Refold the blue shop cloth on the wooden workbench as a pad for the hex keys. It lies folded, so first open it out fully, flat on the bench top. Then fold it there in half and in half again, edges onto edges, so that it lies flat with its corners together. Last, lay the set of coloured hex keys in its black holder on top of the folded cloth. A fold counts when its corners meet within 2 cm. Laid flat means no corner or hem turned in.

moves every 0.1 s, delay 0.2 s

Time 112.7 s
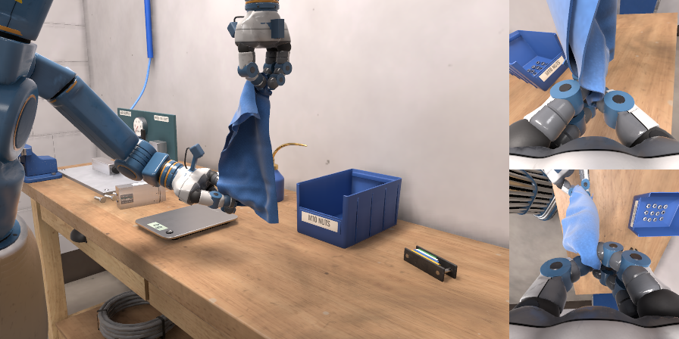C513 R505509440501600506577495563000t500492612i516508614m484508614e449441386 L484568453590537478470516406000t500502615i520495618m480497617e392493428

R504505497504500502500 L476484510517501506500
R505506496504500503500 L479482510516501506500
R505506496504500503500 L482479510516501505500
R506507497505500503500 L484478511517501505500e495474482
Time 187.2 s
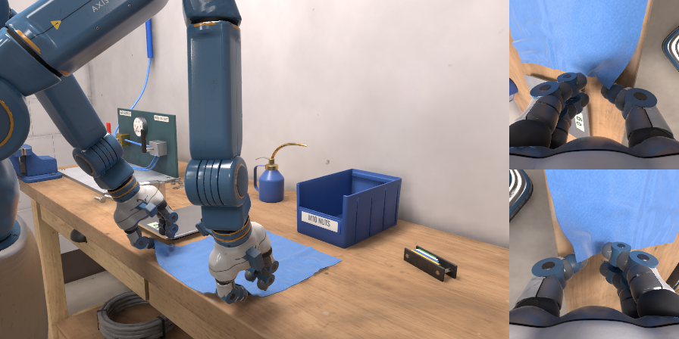C513 R498591404518591538569461561016t500480616i515518617m485518617e478466396 L447590459542587526438549438016t500520616i515482617m485482617e394479412

R503487494i500507500 L496486500i500493500m500493500
R501481496 L498482499
R501478497 L499480498
R500481498 L500483498
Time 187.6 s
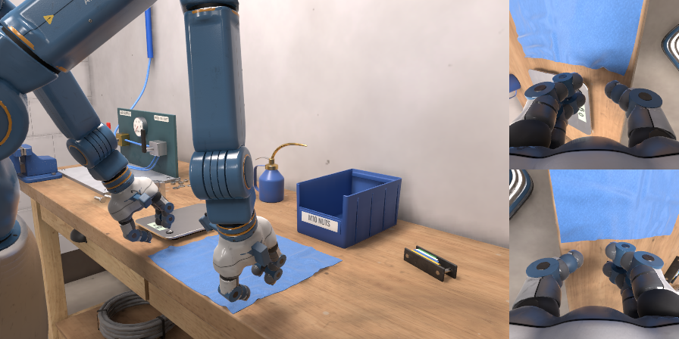C513 R500585401518591538569461561028t500474616i515524617m485524617e475461392 L445584459542587526438549438028t500526616i515476617m485476617e390474415

R500487499 L501488499
R501494499 L500494500
hold
hold
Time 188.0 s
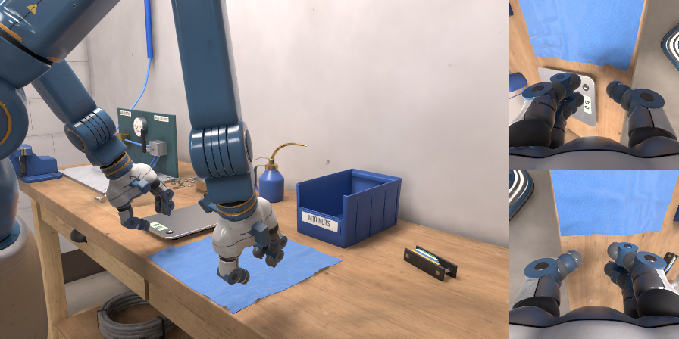C513 R500579401518591538569461561030t500473616i515526617m485525617e470455389 L445579459542587526438549438030t500527616i515475617m485475617e383469420

hold
R502499505499496500500t500496500i500504500m500504500 L502501497500503501500t500504500i500496500m500496500
R505498510498493499500t500491500i500509500m500510500 L505500495501507503500t500509500i500491500m500490500
R508498516497489499500t500487500i500513500m500514500 L507498496502511504500t500513500i500487500m500486500
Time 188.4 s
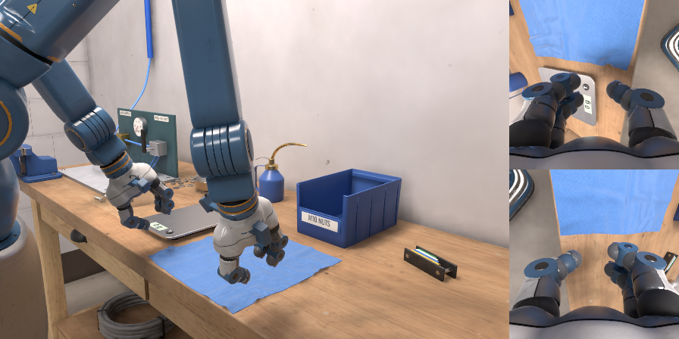C513 R501579401517591538568461563031t500472616i515526617m485526617e470455389 L445579458542587525437548440031t500528616i515474617m485474617e382470423

R511497521496486498500i500511500 L509497494502514505500i500489500m500489500
R512497522495484498500 L510498491502516506500
R513498523495483498500 L510498490502517506500
R514498523495483498500 L511498490502517506500
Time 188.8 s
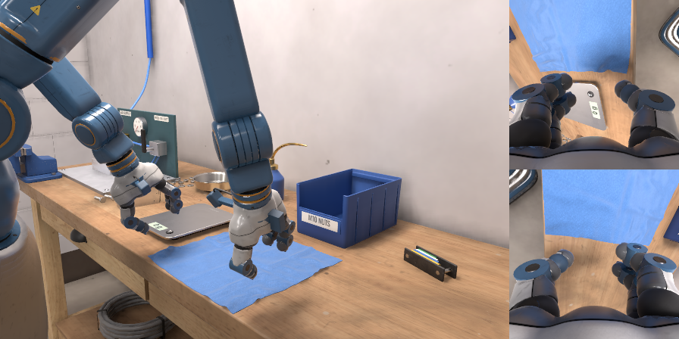C513 R505578410511593536552464577055t500461616i515538617m485538617e470456393 L449578455540590520422544456055t500540616i515462617m485462618e374475435

R513497524495484498500 L511499491502517506500
R512497524495484498500 L511498491502517506500
R513497524495483498500 L511498490502517506500
R513497523495483498500 L511499490502517506500
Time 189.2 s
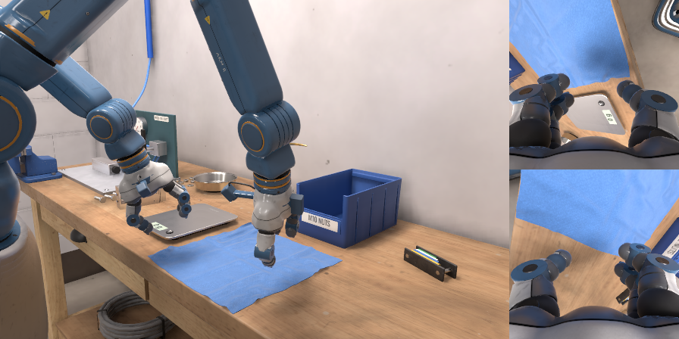C513 R511577421506595530529469591058t500460616i515539617m485540617e470458400 L454577451535593513410537479057t500541616i515461617m485461618e372481440

R513497523495483498500 L511499490502517506500
R512498524495483498500 L511499490502517506500
R510499525495483498500 L511501490502517506500
R505501526495483499500 L512502490502517506500
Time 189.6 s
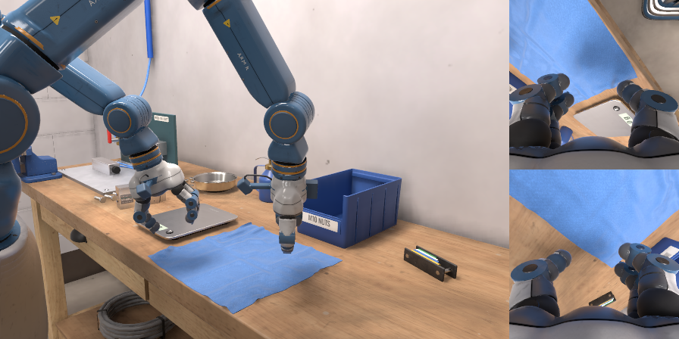C513 R517576431501597523503477597058t500459616i515539617m485540617e469462409 L459577447529595507404529505058t500541616i515461617m485461618e376487441

R499503526495484498500 L513503489502517506500
R496504527495484498500 L512504489502517506500
R495505528495483498500 L512504489502517506500
R495505528496483498500 L512504489502517506500
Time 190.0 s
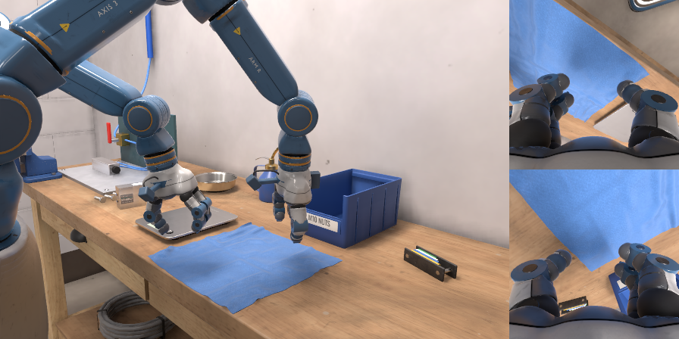C513 R518577443498599515477485596058t500459616i515539617m485540617e468467419 L464578442521598503407519531058t500541616i515461617m485461618e382494439

R494505528496483498500 L512504489503517506500
R494506528495483498500 L513504489503517506500
R494506528495483498500 L513503489502517506500
R495505526495484498500 L512503490502515506500
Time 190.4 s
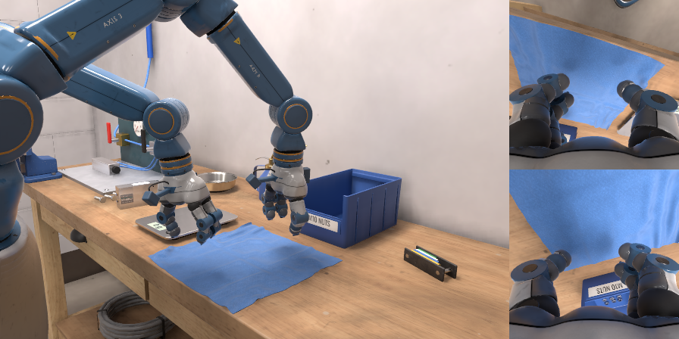C513 R515579456498600507452493588058t500459616i515539617m485540617e465473427 L470580437513599503417509556058t500541616i515461617m485461618e390501432

R496504523496486498500 L511503491502514505500
R496503517497490499500 L507503493502511504500
R498502511498494500500 L504502495501507503500
R499500505499497500500
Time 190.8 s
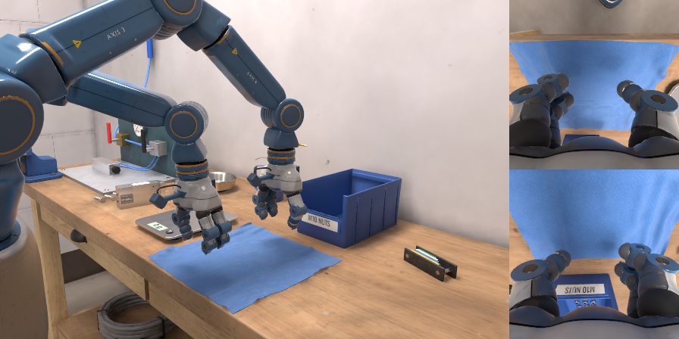C513 R514582466500600500435499576058t500459616i515539617m485540617e463479434 L475582434505600503431501572058t500541616i515461617m485461618e397508424

L501500499
hold
hold
R500509500 L500509499
R500518500501500499500 L500518499499501500500
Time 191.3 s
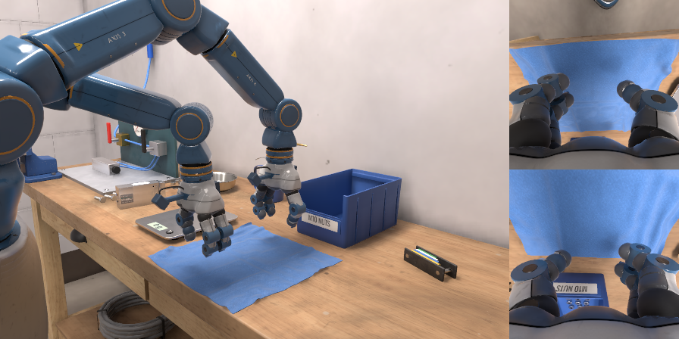C513 R513582468500600499433500574058t500459616i515539617m485540617e462480435 L475582433504600503433500574058t500541616i515461617m485461618e398509423

R501522500 L500521499498501501500
R500522500 L499520499
R500518500 L499518499
R500513500 L499513500
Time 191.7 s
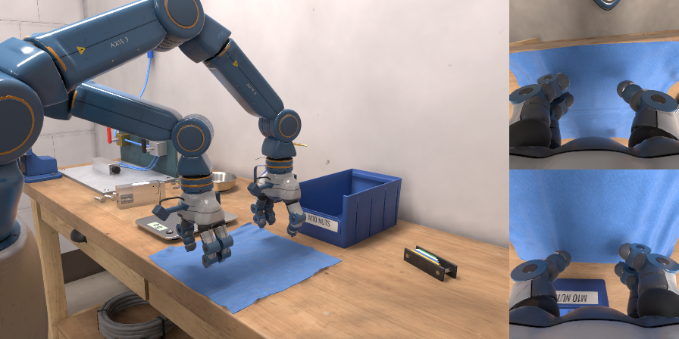C513 R513590468500600500433500574058t500459616i515539617m485540617e464485436 L475589433503600501433501574058t500541616i515461617m485461618e400515421

R500506500 L500507500
hold
hold
hold
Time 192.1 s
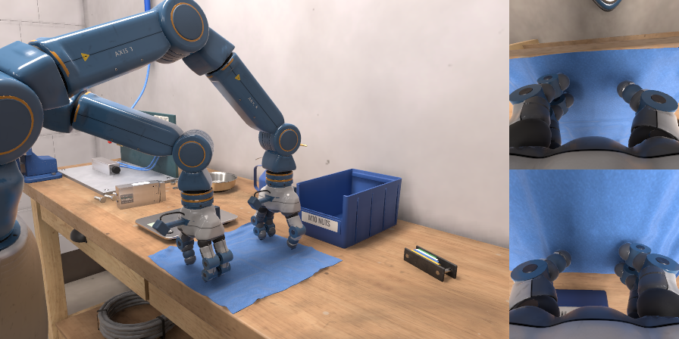C513 R514594468500600500433500574058t500459616i515539617m485540617e465488437 L475594433503600502433501574058t500541616i515461617m485461618e400518421

hold
R500501500 L500500500
R500503500 L500503500
R499504500 L500507500
R500503500 L500508499
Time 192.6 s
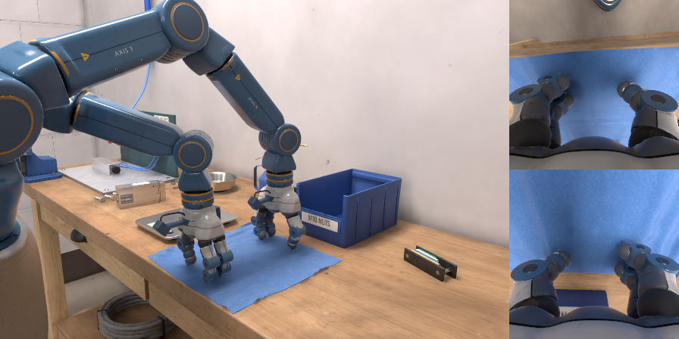C513 R514595468500600500433500574058t500459616i515539617m485540617e465488437 L475594433503600502433501574058t500541616i515461617m485461618e400518420

R500502499 L500506499
L500506499
R501502500 L500505499499500500500
R501503500
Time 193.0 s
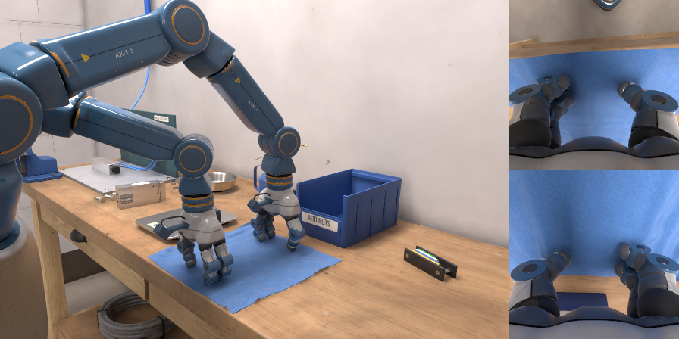C513 R513596468500600500433500574058t500459616i515539617m485540617e465489437 L475596433503600502433501574058t500541616i515461617m485461618e401519420

R500503500t500499500 L500504499
R500504500
hold
Li500499501
hold
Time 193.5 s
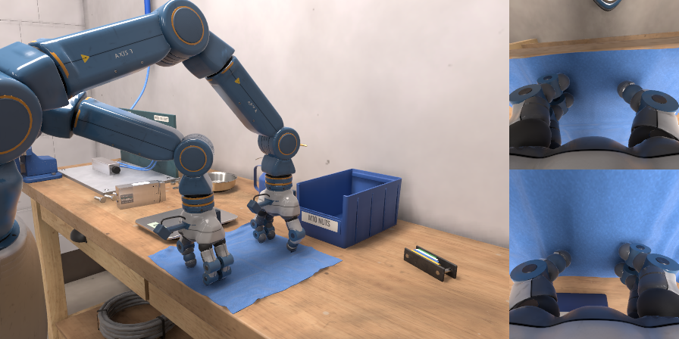C513 R513596468501600500433500574058t500459616i515539617m485539617e465489437 L475596433503600502433501574058t500541616i515461617m485461618e401520419

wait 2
R501503500499500499500
R501503500498500499500i500501501
hold
L500505499
Rm499500501
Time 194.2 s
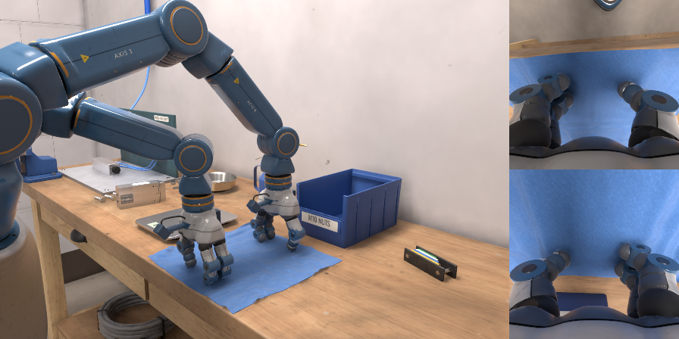C513 R513596468502600499433502574058t500459616i516539617m485540617e465490438 L475596433503600501433501574058t500541616i515461618m485461618e401520420

hold
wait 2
R500504500499500499500 L500504499i500498500
Rt500501500i500499500m499499500 Li500501500m500501500
Rt500505499i500496499m499496499 Lt500493499i500505499m500506499
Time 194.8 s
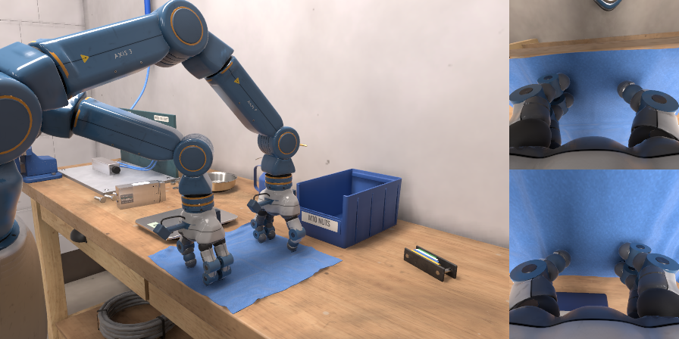C513 R513596468501600499433501574058t500459616i516539618m485540618e465489438 L475596433503600501433501574058t500541616i515461617m485461618e401520420

Rt500502500i500498500m499497500 L500505499t500487497i500511498m500511498
Rt500504499i500496499m500496499 Lt500483495i500514497m500514497
Rt500509498i500492499m500492499 Lt500487496
Rt500502500i500499500m500499500 Lt500494499i500506499m500506499
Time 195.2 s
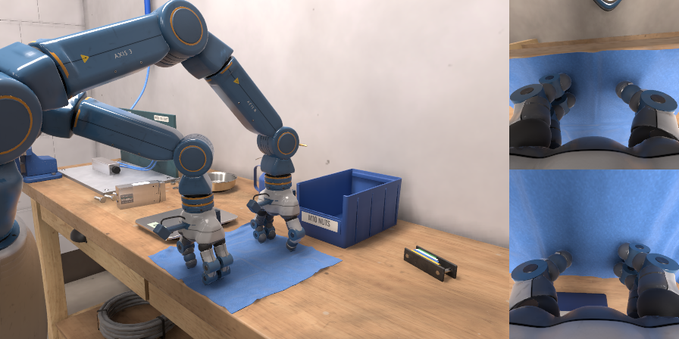C513 R513596468502600499433502574054t500461616i516538617m485537617e465490438 L475596433503600502433501574044t500534614i515467616m485467616e401520420

R500503499499500499500t500507499i500495500m500494500 Lt500499502i500502501
Rt500512496i500490498m500490498 L500502500t500502502m500500501
R500504499t500514495i500489497m500488497 L500503500t500503503i500499502m500499502
Rt500509497i500491498m500491498 L500504500
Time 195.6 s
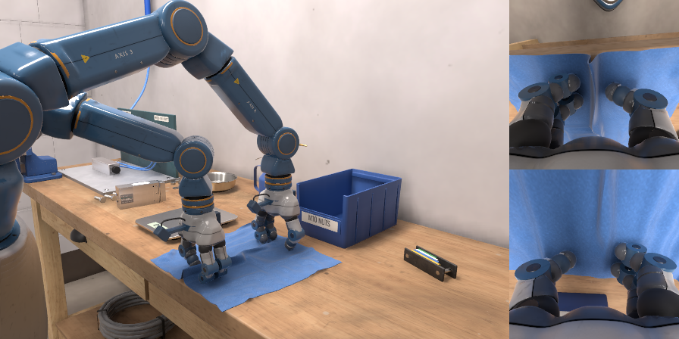C513 R513596468502600499433502574043t500468615i515533616m485533616e465490438 L475597433503600501433501574028t500525613i515474615m485475615e401520420

Rt500491504i500506503m500507503 Lm500499501
R500500500500500500500i500510504m500511504 L500500500
Ri500512504m499513504
Rt500494501i500510503m499511502 Li500500501
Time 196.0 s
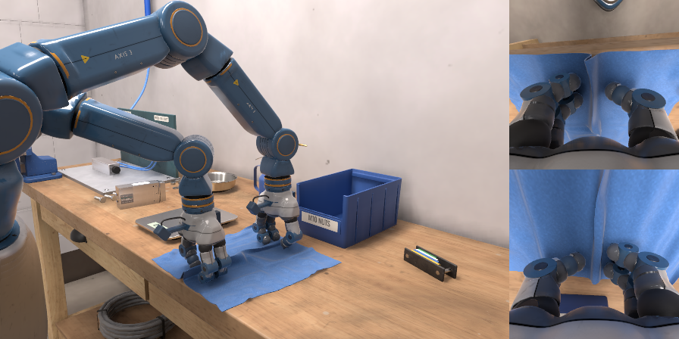C513 R514597468503600499433503574030t500473614i515526615m485526615e465490438 L475597433503600501433501574028t500525614i515474616m485474617e401520420

Ri499509502m499509502
R499504501m499508502
Rt500499500i500507502
Rt500501500
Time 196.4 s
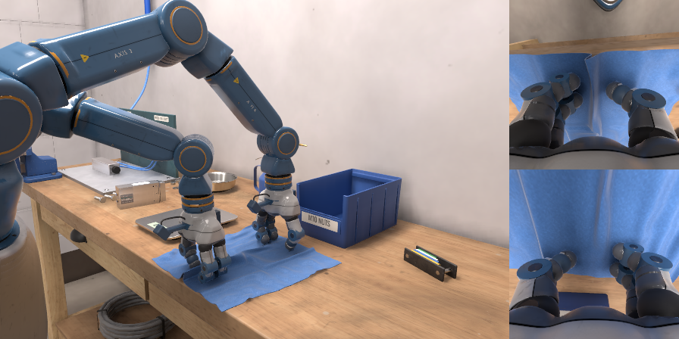C513 R514596468502600499433502574045t500466616i515533617m485534617e465489438 L475596433503600501433501574030t500527615i515474617m485473617e400520420

Rt500504500i500497500m500497500 Li500499500
R499504501t500504499i500497499m500496499 L501503501t500502501i500498500
Rt500501500i500498500m500498500 L501504501t500503501i500497500m500498500
R500503500t500502500i500498500m500498500 L500504500t500504502i500497501m500498501
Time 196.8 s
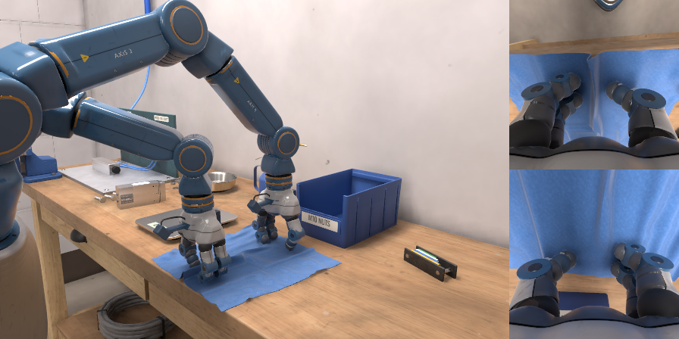C513 R514596468502600499433502574042t500468616i515532617m485533617e465489438 L475596433503600501433501574030t500527615i515474617m485473617e401520419

Rt500506498i500494499m500494499 Lt500505502i500497501
R500504499t500512496i500490497m500490497 Li500497501
Rt500512496i500490497m500490497 Lt500506502i500497501m500499500
Rt500507497i500494498 Lt500507502i500497501
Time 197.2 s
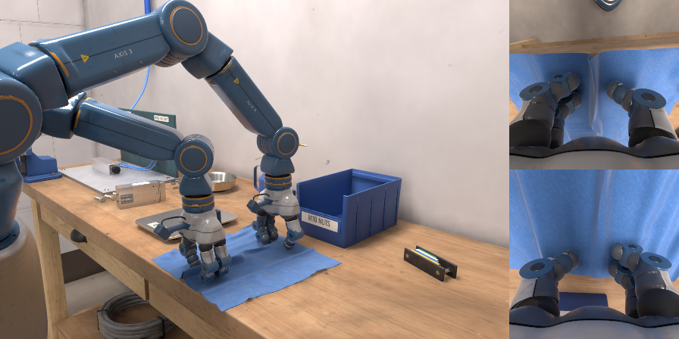C513 R513596468502600499433502574032t500473614i515527616m485528616e465490438 L475596433503600501433501574032t500527615i515473617m485472618e401520419

Rt500492503i500506502m500505502 Lt500507502i500496501
R500502501i500509504m500508504 Lt500507502
R500500500i500510504m500510504 L500500500t500507502
Rt500494502i500509503m500509503
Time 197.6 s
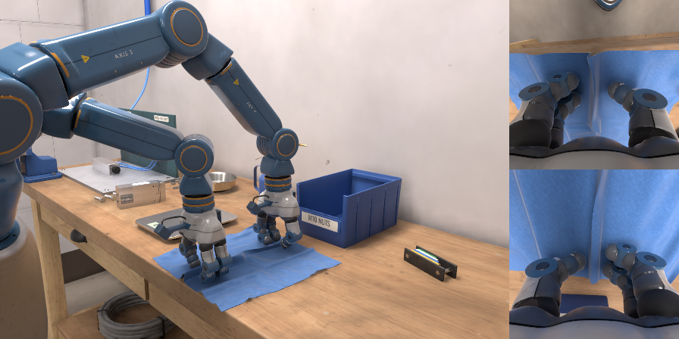C513 R514597468502600499433503574028t500474614i515525615m485524616e465490438 L475596433503600501433501574036t500529615i515471617m485471617e401520419

Rm500508502 Li500500501
Rt500499500i501507502m500507502 Li500501500
Lt500502501
Lt500501501i500502499
Rt500504500i500498501m500498501 Lt500496500i500505500m500504500
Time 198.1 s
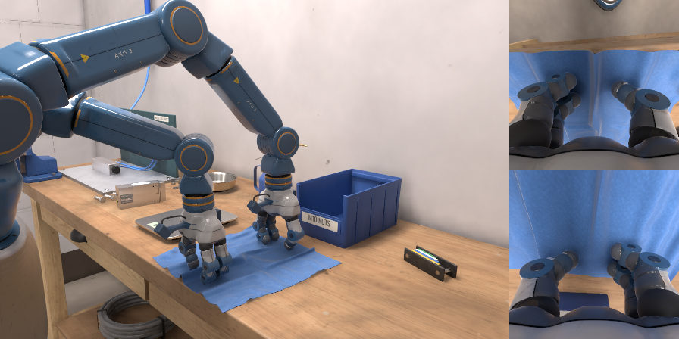C513 R514596468502600499433502574038t500469616i515530617m485530618e465489438 L475596433503600501433501574040t500533617i515470618m485471617e401520419

Rt500504499i500496499m500496499 L500503500t500494498i500505499m500504499
Rt500511496i500491497m500490497 Lt500497499i500501500m500501500
Rt500515493i500487495m500486495 Lt500496499i500502499m500502499
Rt500511495i500490496m500490496 L501503499t500492497i500506498m500506498
Rt500494503i500503502m500504502 Lt500487495i500510496m500510496
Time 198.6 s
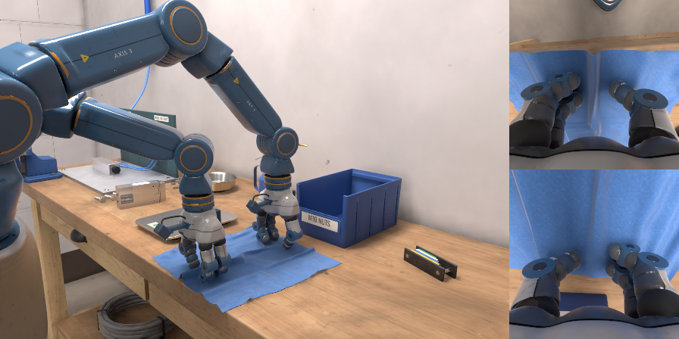C513 R513597468502600499433502574025t500476614i515524616m485524616e465490438 L475596433503600502433501574034t500530615i515473617m485473617e401520419

R500501500 Li500509496
R500500500 L500499500500500500500i500507497m500507497
Rt500494503i500506503m500506503 Lt500496499i500505499m500505499
Rt500495502i500505502m500506502 Lt500497500
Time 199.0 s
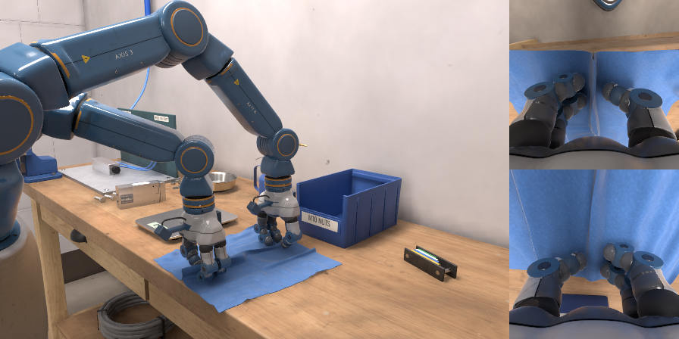C513 R514597468502600499433503574022t500477614i515522615m485521616e465490438 L475597433503600501433501574014t500519611i515482614m485482614e401520419

Rt500495502i500506502m500506502 Li500503500
Rt500495502i500506502m500506502 Lt500497500i500503500m500503500
Rm500506502 Lt500512505i500489504m500489504
Rt500500502i501500502m500500502 Lt500509505i500492504m500492504
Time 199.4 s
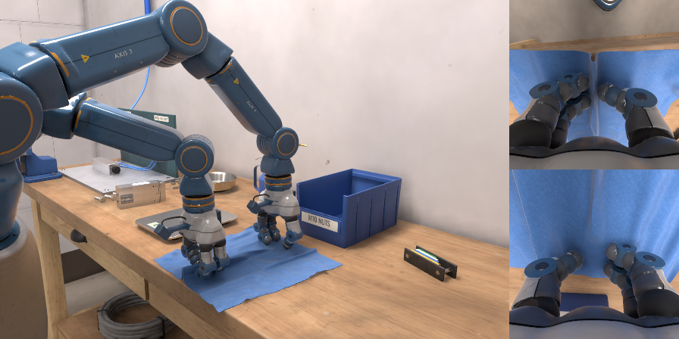C513 R514596468503600499433503574027t500474615i515524616m485524617e465489438 L475596433503600501433501574006t500515611i515486614m485486613e401520419

Rt500503499i500499500m500499500 L500501501
Rt500509496i500493498m499493498 L500503501
Rt500515492i500488495m500488495 L500505500
R500502499m500489495 Lt500499501i500502500m500503500
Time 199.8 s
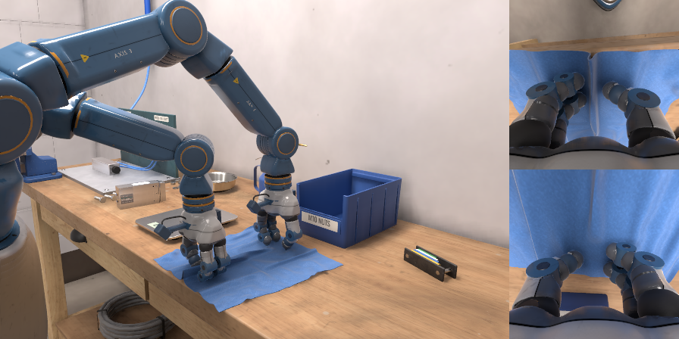C513 R513596468502600499433503574023t500477615i515522616m485522616e465489438 L475596433503600501433501574021t500522615i516479617m485478617e401520419

Rt500509495i500492496m500491496 Lt500498499i500502499m500503499
R500501500t500505498i500495498 Lt500492496i500507497m500508496
Rt500490506i500507504m500507504 Lt500487493i500511495m500512494
R500502500t500494505i500503503m500504503 L500504499
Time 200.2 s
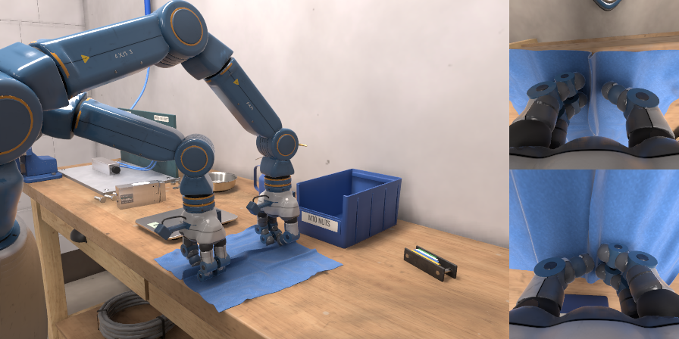C513 R513597468502600499433503574000t500490608i515512612m485511612e465490438 L475597433503600502433501574015t500519614i516482616m485481616e401520419

R500503500t500501501i500498500m500499500 L500503500m500506497
Rt500505498 L500503500t500498500m500502500
Rt500504498 Lt500502502i500500501m500500501
Rt500501500i500500501m500499500 L501502500t500504503i500498502m500498502
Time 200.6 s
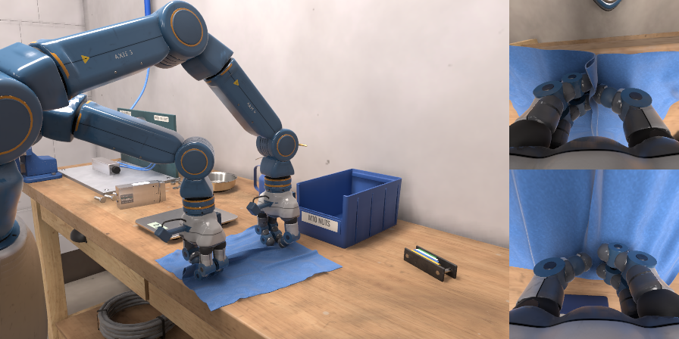C513 R513597468503600499433503574002t500488611i515512613m485513613e465490438 L475598433503600501433501574000t500509609i516490612m485490612e401521419

Rt500498502i500502502m500501502 L500503500t500505504i500496503m500497503
Rt500496503i500504503m500503503 Lt500506504i499495504m500496503
R501503500t500495503 L500504500t500507505i499494504m500495503
Rt500497502i500503502m500502502 L500505500t500505503i500496503m500497502
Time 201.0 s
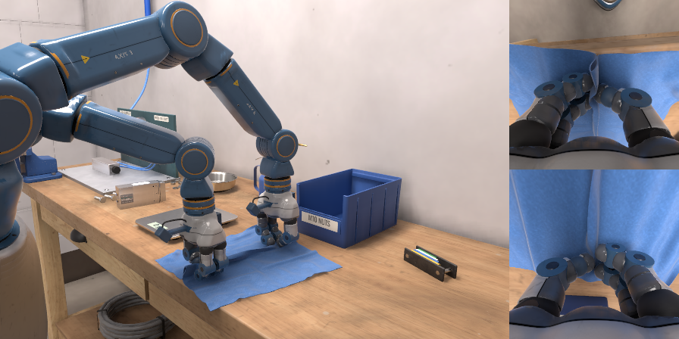C513 R513597468503600499433503574000t500489611i515511613m485511613e465490438 L475597433503600502433501574000t500511610i516490613m485489614e401521418

Rt500502499i500499500m500498499 Lt500500501i500500501m500501500
Rt500506497i500495498m500495498 Lt500496498i500504499m500505498
L500505500
Rt500505497i500496498m500496498 Lt500495497i500504498m500505497
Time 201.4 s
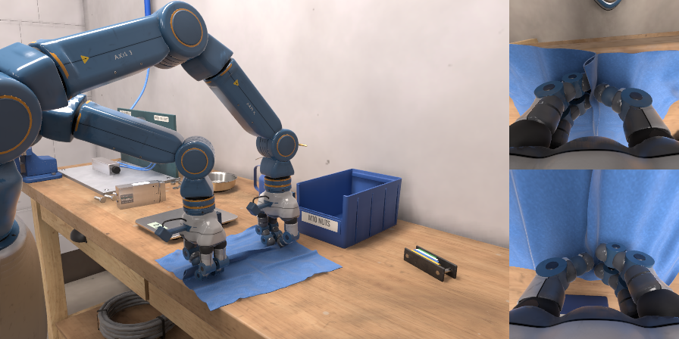C513 R513598468502600499433503574000t500490610i515510613m485510613e465490438 L475597433503600502433501574000t500510611i515491613m485490614e401521418

R500502499t500504498i500497499m500497499 Lt500495497i500503498
Li500503498m500504497
R500503499m500497499 Lm500504498
Rt500504498i500497499
hold
